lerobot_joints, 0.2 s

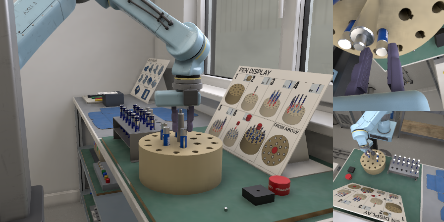R joints 51 44 -59 109 29 64 44, 50 -476 160, 0 0 -100, -25 -97 0, 24. Torso joints 524. Camera -627 -163 350, 92 -35 -20, -36 -93 0
{"j1.pos": 51.1, "j2.pos": 43.7, "j3.pos": -59.2, "j4.pos": 109.2, "j5.pos": 28.8, "j6.pos": 64.5, "j7.pos": 44.3, "grip.pos": 33, "t1.pos": 524.1}

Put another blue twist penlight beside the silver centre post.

{"j1.pos": 48.9, "j2.pos": 40.6, "j3.pos": -61.3, "j4.pos": 107.2, "j5.pos": 23.2, "j6.pos": 68.6, "j7.pos": 45.6, "grip.pos": 33, "t1.pos": 524.1}
